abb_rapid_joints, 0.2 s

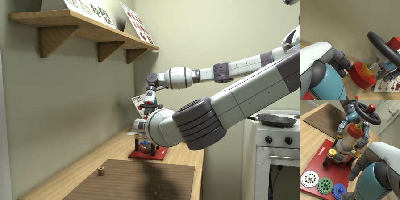R joints 91 38 -78 50 117 -80 -87, 836 -313 168, 0 0 -100, -5 100 0, 15, tips 22 33 153, 23 83 155, 9 54 93. L joints 74 32 -84 89 4 -9 138, 774 -126 152, 2 -94 -35, -100 -2 0, 68, tips 21 -14 153, 34 -102 154, 9 -102 155. Torso joints 525. Base. Camera 281 1089 457, 37 -92 -12, -93 -37 -1
T_ROB_R: MoveAbsJ [91.3,37.9,-78.1,49.7,116.6,-80.5,-86.6], vmax, fine, tool0;
T_ROB_R: g_MoveTo 15.2;
T_ROB_R: Set_thumb [21.7,33.1,152.9];
T_ROB_R: Set_index [22.9,83.5,154.7];
T_ROB_R: Set_middle [8.7,54.0,93.1];
T_ROB_L: MoveAbsJ [74.5,32.0,-84.3,88.7,4.4,-9.0,138.2], vmax, fine, tool0;
T_ROB_L: g_MoveTo 67.6;
T_ROB_L: Set_thumb [21.1,-14.0,153.2];
T_ROB_L: Set_index [34.0,-101.7,154.4];
T_ROB_L: Set_middle [9.3,-102.3,154.7];
Set_torso [524.7];
Set_base [0.0,0.0,0.0];

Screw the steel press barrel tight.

T_ROB_R: MoveAbsJ [91.2,37.8,-78.1,49.5,116.6,-80.5,-86.7], vmax, fine, tool0;
T_ROB_R: g_MoveTo 15.0;
T_ROB_R: Set_thumb [21.5,33.1,152.8];
T_ROB_R: Set_index [22.8,83.7,154.7];
T_ROB_L: MoveAbsJ [65.8,30.7,-74.6,93.3,-1.4,-21.5,138.2], vmax, fine, tool0;
T_ROB_L: Set_thumb [21.3,-14.6,153.2];
T_ROB_L: Set_middle [9.3,-102.5,154.8];
Set_base [0.0,0.2,0.0];
